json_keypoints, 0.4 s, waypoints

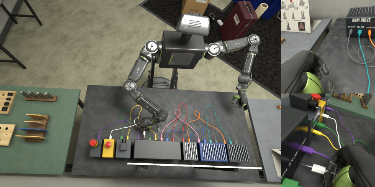R 568 -245 43, 36 -3 -93, -12 -99 -1, 0, tips 17 37 106, 19 52 108, 7 44 63, -10 42 57, -21 41 51. L 366 452 116, 24 -30 -92, -78 -63 0, 5, tips 18 -32 107, 18 -61 108, 7 -44 74, -10 -40 66, -22 -39 60. Base. Camera 790 -334 1258, -40 5 -92, -1 100 6
{"right": {"points": [524.2, -241.0, 154.9, 569.0, -235.0, 43.3, 566.5, -254.9, 43.0], "thumb": [16.9, 36.9, 105.9], "index": [19.1, 51.8, 107.8], "middle": [6.5, 44.4, 63.0], "ring": [-10.0, 42.1, 56.5], "little": [-21.5, 41.4, 51.4]}, "left": {"points": [337.7, 487.7, 227.2, 356.6, 444.0, 116.4, 376.4, 459.9, 116.4], "thumb": [18.0, -32.0, 106.8], "index": [18.2, -61.0, 107.7], "middle": [6.5, -43.8, 73.7], "ring": [-10.0, -40.1, 65.7], "little": [-21.5, -38.9, 59.6]}, "base": [0.0, 0.0, 0.000]}

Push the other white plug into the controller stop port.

{"right": {"points": [543.5, -241.2, 151.2, 586.3, -235.9, 38.8, 583.4, -255.7, 38.5], "thumb": [19.0, 46.7, 100.9], "index": [21.1, 43.8, 102.6], "middle": [6.5, 44.4, 62.9], "ring": [-10.5, 41.7, 57.0], "little": [-21.1, 41.5, 51.2]}, "left": {"points": [337.9, 487.8, 227.0, 356.9, 444.1, 116.1, 376.6, 460.0, 116.2], "thumb": [17.9, -32.1, 106.8], "index": [18.1, -60.8, 107.6], "middle": [6.5, -44.3, 73.1], "ring": [-10.0, -40.0, 65.7], "little": [-21.0, -39.0, 59.0]}, "base": [0.2, 0.0, 0.000]}
